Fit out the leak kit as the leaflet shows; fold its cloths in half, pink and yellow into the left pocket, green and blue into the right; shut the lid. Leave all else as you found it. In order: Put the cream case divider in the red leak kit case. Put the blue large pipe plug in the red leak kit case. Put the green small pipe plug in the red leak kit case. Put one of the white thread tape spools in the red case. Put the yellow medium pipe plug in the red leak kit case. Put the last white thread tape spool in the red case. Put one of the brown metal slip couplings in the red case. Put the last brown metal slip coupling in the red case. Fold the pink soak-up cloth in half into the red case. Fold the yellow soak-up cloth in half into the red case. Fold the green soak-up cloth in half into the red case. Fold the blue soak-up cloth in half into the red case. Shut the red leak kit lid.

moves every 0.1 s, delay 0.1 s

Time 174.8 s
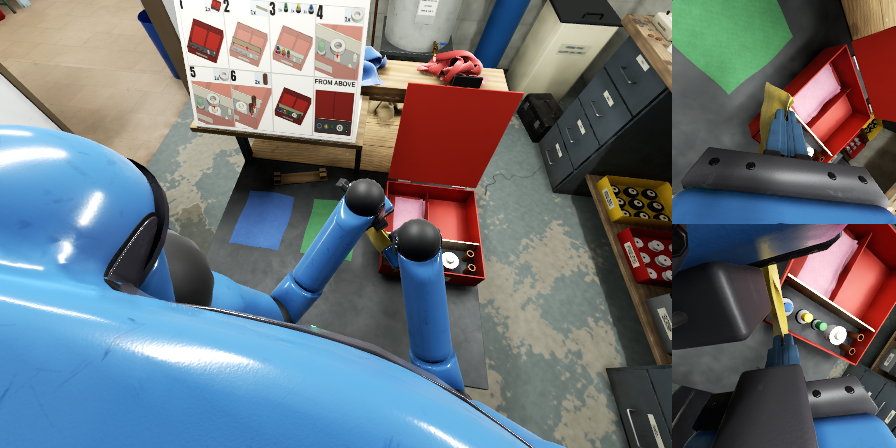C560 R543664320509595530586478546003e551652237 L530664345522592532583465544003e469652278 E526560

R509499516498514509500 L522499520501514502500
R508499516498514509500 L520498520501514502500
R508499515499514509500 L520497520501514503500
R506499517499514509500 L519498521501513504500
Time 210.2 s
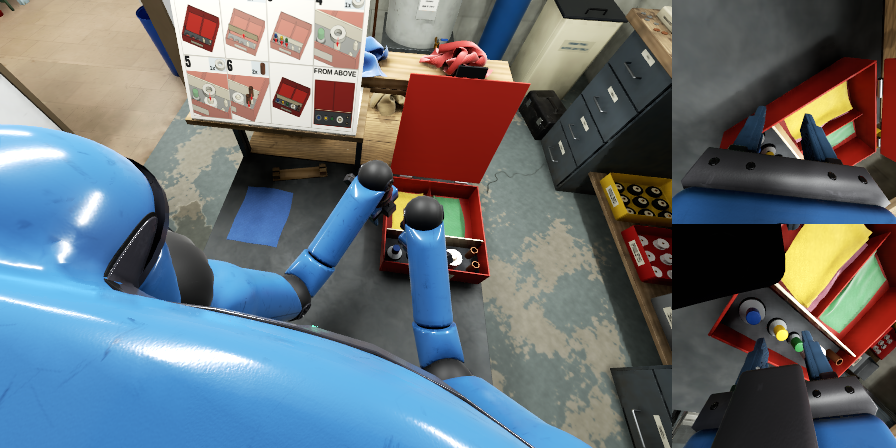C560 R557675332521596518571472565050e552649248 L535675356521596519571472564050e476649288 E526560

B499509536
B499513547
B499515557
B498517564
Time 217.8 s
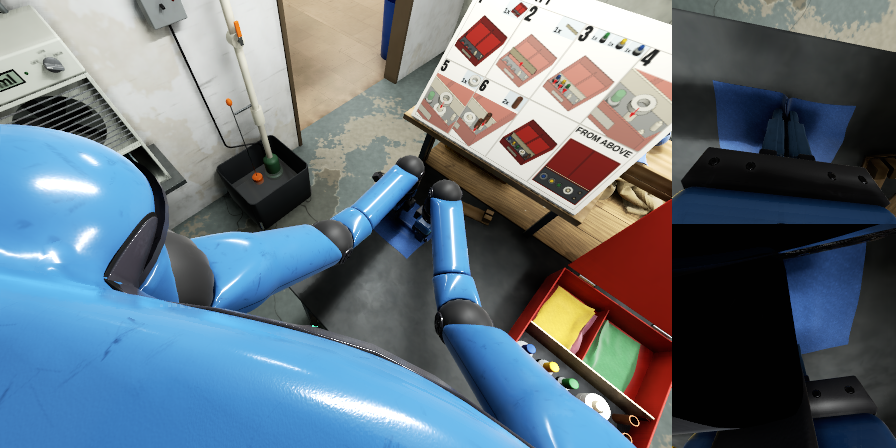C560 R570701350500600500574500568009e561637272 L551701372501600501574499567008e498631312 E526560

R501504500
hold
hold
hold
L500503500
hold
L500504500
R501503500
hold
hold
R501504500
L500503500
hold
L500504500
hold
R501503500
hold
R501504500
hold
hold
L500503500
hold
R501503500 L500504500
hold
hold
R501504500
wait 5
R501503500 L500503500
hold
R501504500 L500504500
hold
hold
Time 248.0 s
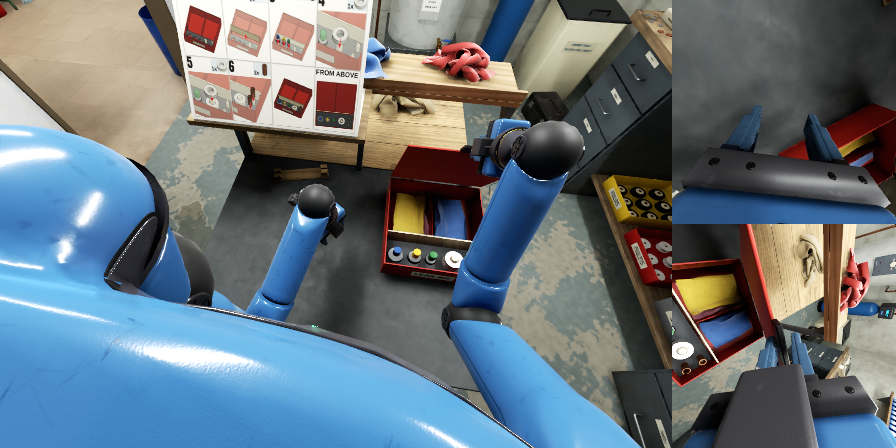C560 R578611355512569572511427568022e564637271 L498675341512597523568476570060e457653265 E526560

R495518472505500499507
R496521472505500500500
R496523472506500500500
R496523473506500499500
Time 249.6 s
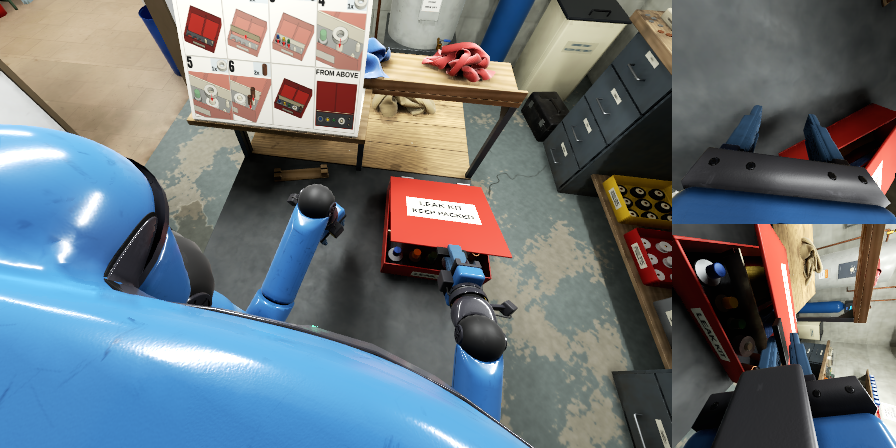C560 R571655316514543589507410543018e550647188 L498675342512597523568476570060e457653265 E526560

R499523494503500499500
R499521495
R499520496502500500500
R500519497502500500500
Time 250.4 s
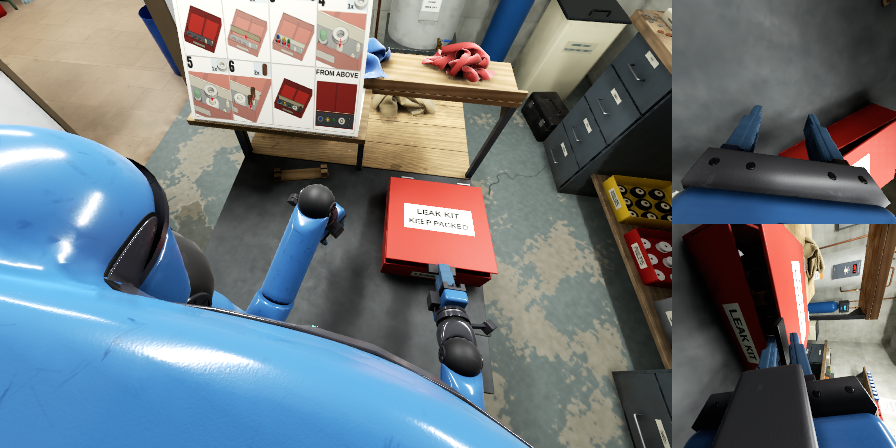C560 R571673313515537592506407536018e548644180 L498675341512597523568476570060e457653265 E526560

R500505500
R500501500
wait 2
R500500500
R500503500501500499500
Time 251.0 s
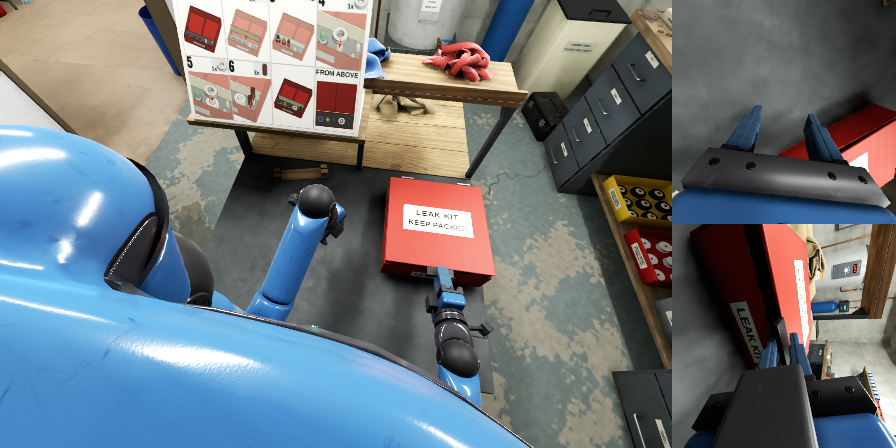C560 R571676312515536592506407536018e548644180 L498675341512597523568476570060e457653265 E526560

R500505500
R500505500
R500505500
R500505500
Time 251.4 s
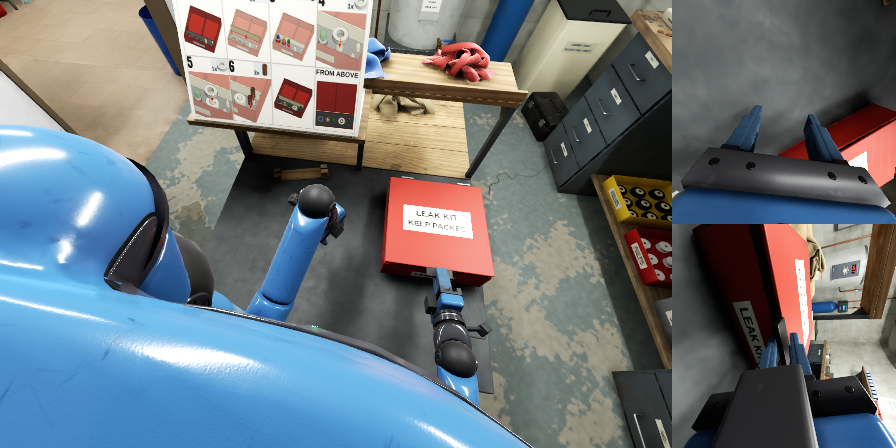C560 R571678312515535592505406535018e548644180 L498675341512597523568476570060e457653265 E526560

R500505500501500500500
R500504500
R500503500
R500503500
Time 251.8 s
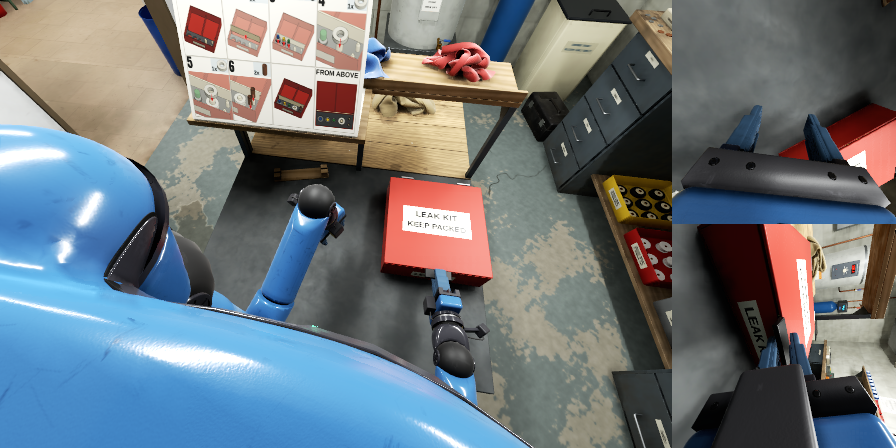C560 R571680312515535593505406534018e548644181 L498675341512597523568476570060e457653265 E526560

R500504500
R500504500
R500503500
hold
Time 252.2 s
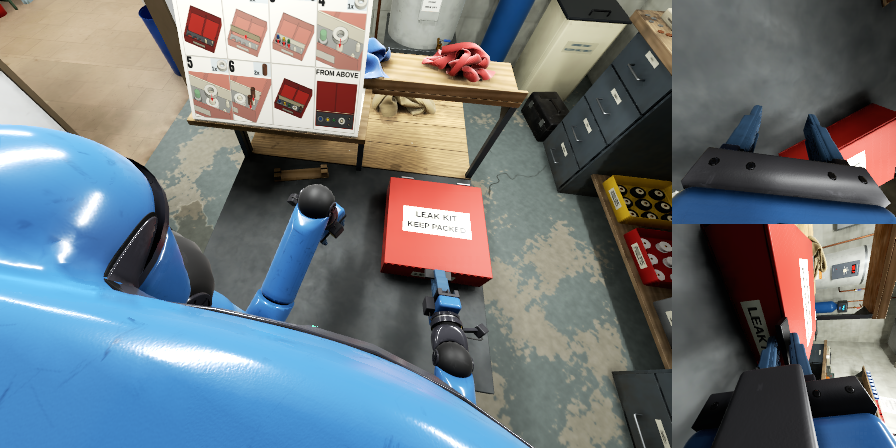C560 R571682312515534593505406534018e548644181 L498675341512597523568476570060e457653265 E526560

hold
R500501500500500500522 L500500500
R500500499
R499499494
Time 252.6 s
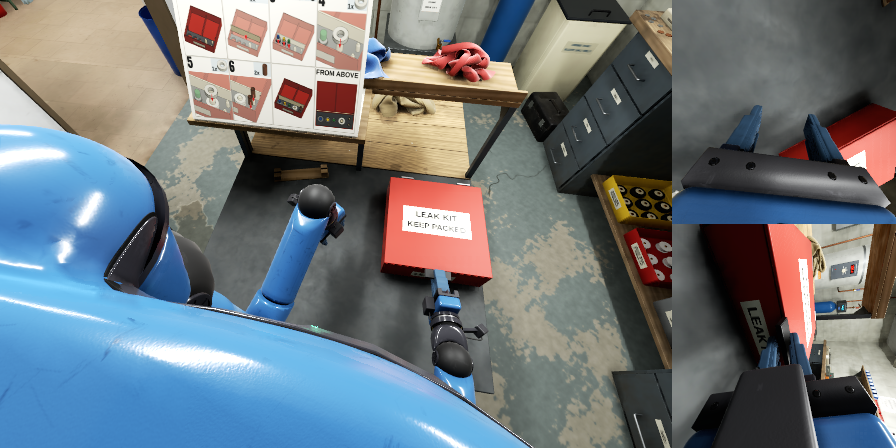C560 R571682312515534593505406533018e548645181 L498675341512597523568476570060e457653265 E526560

R498496488499500500540
R497493480497500501540
R497491474494500501527
R496488473491500501500
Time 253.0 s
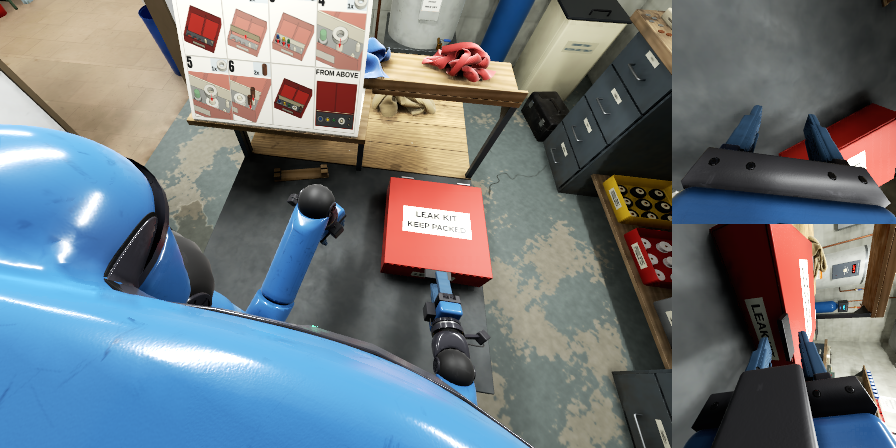C561 R570680307515536592506407535048e547642176 L498675341512597523568476570060e457653265 E526560

R496487475490500501500
R497488481491500502500
R498490487493500501500
R498494494496500500500
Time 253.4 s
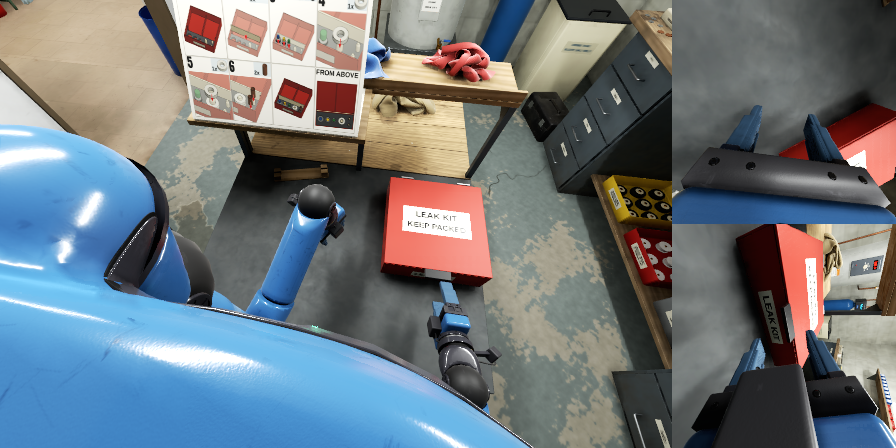C560 R568675297514548586508413548060e545637168 L498675341512597523568476570060e457653265 E526560

R499498498
hold
hold
hold
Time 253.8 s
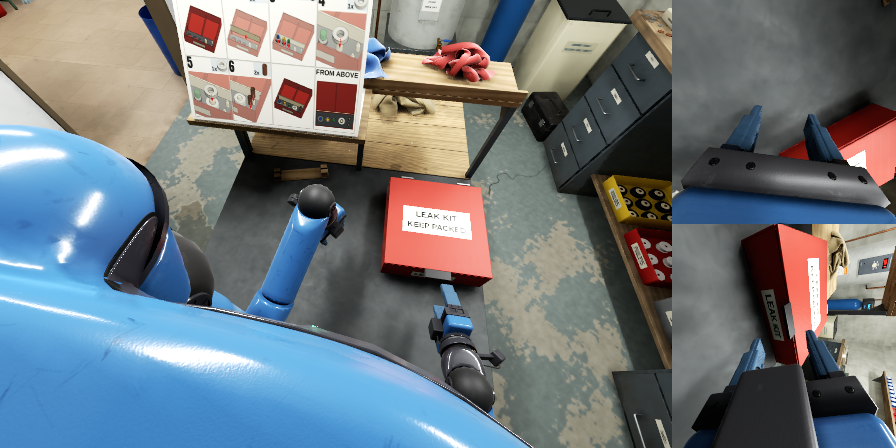C560 R568673295514552585508414551060e546636167 L498675341512597523568476570060e457653265 E526560

hold
hold
hold
hold
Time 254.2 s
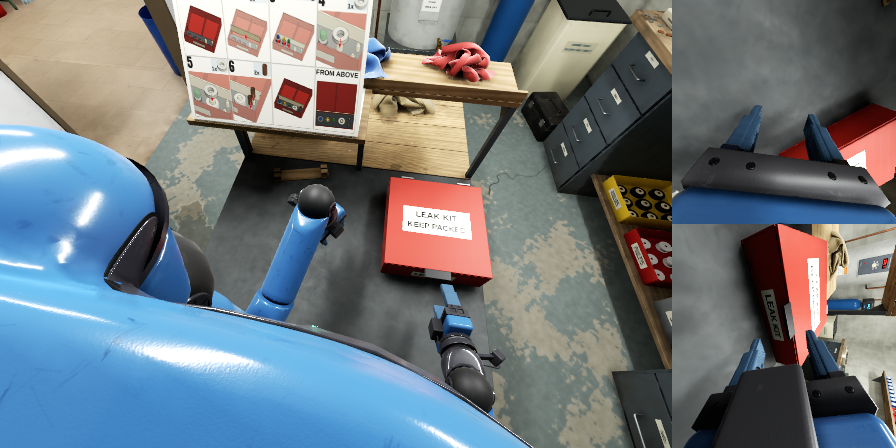C560 R568673295514551585508414551060e546636167 L498675341512597523568476570060e457653265 E526560

hold
hold
hold
hold
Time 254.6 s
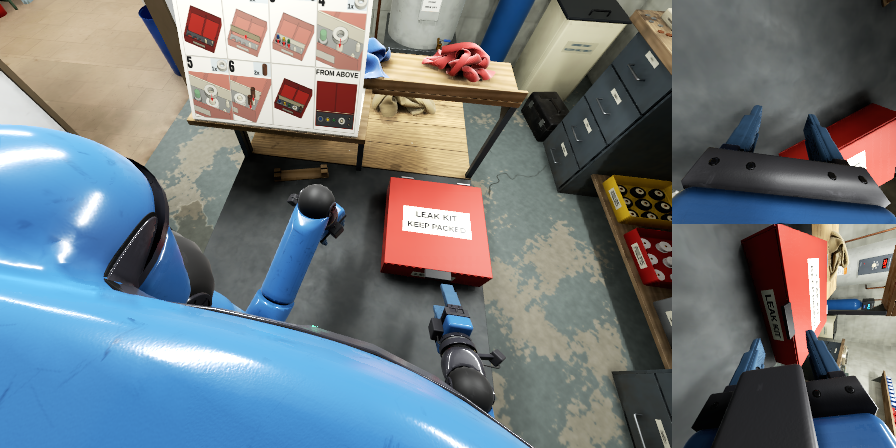C560 R568673295514551585508414551060e546636167 L498675341512597523568476570060e457653265 E526560

done
